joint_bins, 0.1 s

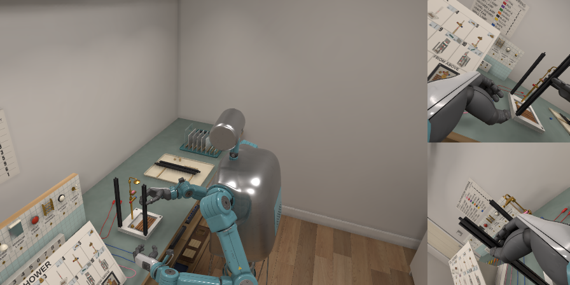R joints 21 1 -47 114 4 -31 97, 440 158 221, 7 100 3, 100 -7 -1, 9, tips 14 35 124, 20 59 125, 3 60 125. L joints -28 14 38 126 101 -53 11, 348 303 111, 36 -89 -26, -93 -38 0, 31, tips 15 -23 125, 21 -70 125, 4 -70 125. Torso joints 254. Base. Camera -190 1142 1125, 28 -85 -46, -94 -34 6

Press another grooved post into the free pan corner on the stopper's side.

127 128 128 128 128 129 128 0 128 128 128 128 128 128 128 128 128 128 128 128 128 128 128 128 83 128 128 128 128 128 128 128 128 128 128 128 128 128
